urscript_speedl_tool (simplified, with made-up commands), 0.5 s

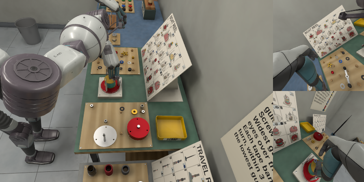R -66 621 590, 2 100 1, 35 0 -94, 10, tips 24 37 134, 26 80 136, 9 54 93. L -102 540 901, -1 100 0, -100 -1 -6, 119, tips 21 14 152, 30 -130 154, 6 -130 154. Base. Camera 728, 6 78 62, 100 -8 0

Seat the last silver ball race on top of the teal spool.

right: speedl(in_tool([-0.001, 0.000, 0.014, -0.01, -0.04, 0.06]), a=5)
right: rq_move(234)
right: set_thumb([0.000, 0.000, 0.000])
right: set_index([0.000, 0.000, 0.000])
right: set_middle([0.000, 0.000, 0.000])
left: speedl(in_tool([0.000, 0.000, 0.000, 0.00, 0.00, 0.00]), a=5)
left: rq_move(0)
left: set_thumb([0.000, 0.000, 0.000])
left: set_index([0.000, 0.000, 0.000])
left: set_middle([0.000, 0.000, 0.000])
set_base([0.000, 0.000, 0.000])
